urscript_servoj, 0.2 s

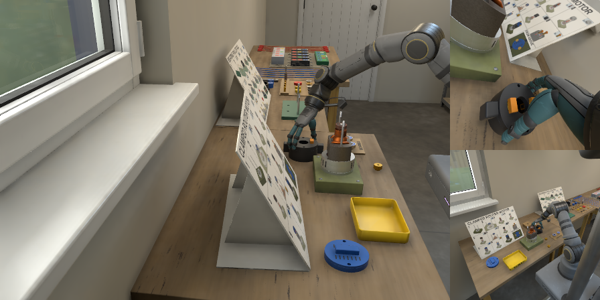R joints 16 44 -19 82 59 62 -108, 539 -146 48, 0 0 -100, 68 73 0, 81, tips 12 -14 102, 18 89 103, 4 89 105. Torso joints 573. Base. Camera 572 1120 575, 16 -90 -40, -99 -17 -1
servoj([0.2825, 0.7692, -0.3262, 1.4267, 1.0219, 1.0769, -1.8933])
rq_move(0)
set_thumb([0.012, -0.014, 0.102])
set_index([0.018, 0.089, 0.103])
set_middle([0.004, 0.089, 0.105])
set_torso([0.573])
set_base([0.000, 0.000, 0.0000])

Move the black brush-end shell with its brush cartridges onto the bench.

servoj([0.2752, 0.7264, -0.3378, 1.4172, 0.9949, 1.1109, -1.8499])
set_thumb([0.013, -0.019, 0.099])
set_index([0.018, 0.096, 0.100])
set_middle([0.004, 0.096, 0.102])
set_base([0.000, 0.000, -0.0005])
